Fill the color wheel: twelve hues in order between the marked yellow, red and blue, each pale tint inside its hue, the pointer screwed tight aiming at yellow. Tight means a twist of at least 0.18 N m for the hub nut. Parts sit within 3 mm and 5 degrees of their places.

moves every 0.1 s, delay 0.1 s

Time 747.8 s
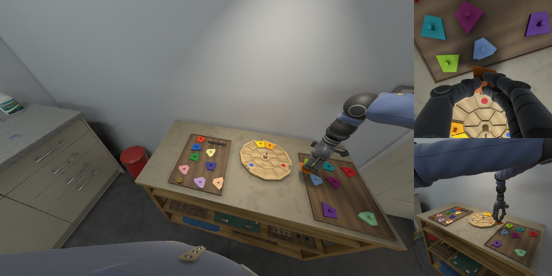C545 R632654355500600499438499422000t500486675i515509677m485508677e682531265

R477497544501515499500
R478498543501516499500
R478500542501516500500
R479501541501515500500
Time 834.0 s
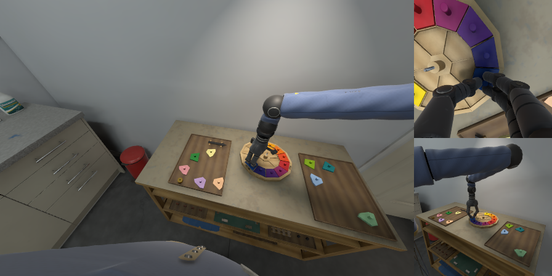C545 R565663366499600500427499432000t500487676i515509678m485509678e650536313

R498501499
R498502499
R498502499
R499502500
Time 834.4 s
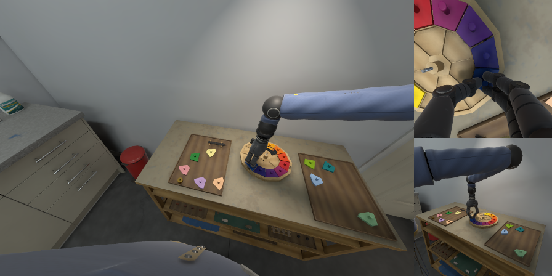C545 R565664366499600500427499432000t500487676i515509678m485509678e650537313

Rt500503499i500498499
hold
R498499499
hold
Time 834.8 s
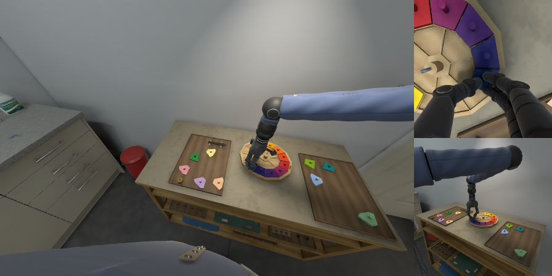C545 R565665366499600500427499432000t500487676i515509678m485509678e650538313

hold
Rt500502499i500499499m500500499
Rt500498500i500504500m500504500
Rt500494500i500508500m500509500
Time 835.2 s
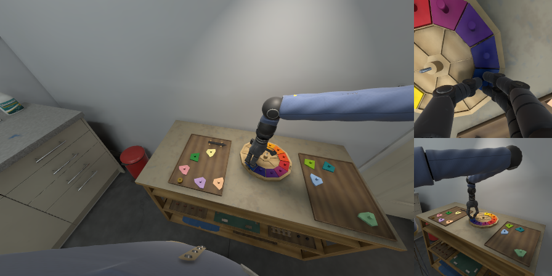C545 R565665366499600500427499432000t500487676i515509678m485509677e650538313

Rt500493500i500509500m500509501
Rt500493500i500508500m500508500
Rt500495500i500504500m500504500
Rt500498500m500501500
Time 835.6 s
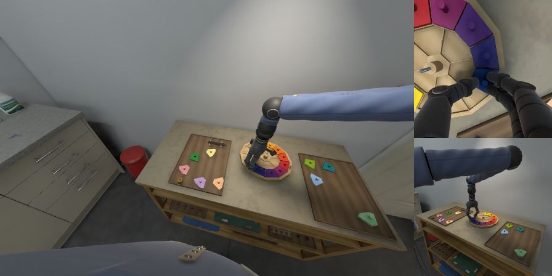C545 R565665366499600500427499432016t500480676i515518678m485518678e650538313

hold
R499498500t500501500e501498499
R499496500e501496499
R499491499
